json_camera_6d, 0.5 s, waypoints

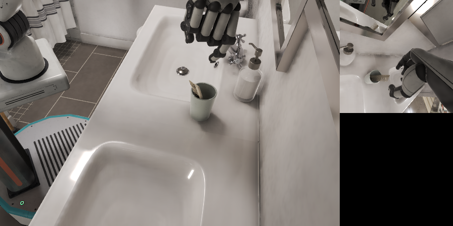R 75 -158 608, -21 73 65, 55 63 -55, 42, tips 20 23 172, 21 111 175, 9 62 105, -14 57 94, -30 55 85. Camera 588, 4 -66 -75
{"arm": {"position": [0.075, -0.158, 0.608], "rotation": [0.811, -0.242, 0.532, 0.547, 0.635, -0.546], "gripper": 0.042, "thumb": [0.020, 0.023, 0.172], "index": [0.021, 0.111, 0.175], "middle": [0.009, 0.062, 0.105], "ring": [-0.014, 0.057, 0.094], "little": [-0.030, 0.055, 0.085]}}

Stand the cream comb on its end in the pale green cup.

{"arm": {"position": [0.074, -0.162, 0.605], "rotation": [0.810, -0.240, 0.535, 0.547, 0.638, -0.542], "gripper": 0.071, "thumb": [0.023, 0.003, 0.176], "index": [0.022, 0.130, 0.178], "middle": [0.009, 0.062, 0.105], "ring": [-0.014, 0.057, 0.093], "little": [-0.030, 0.055, 0.085]}}
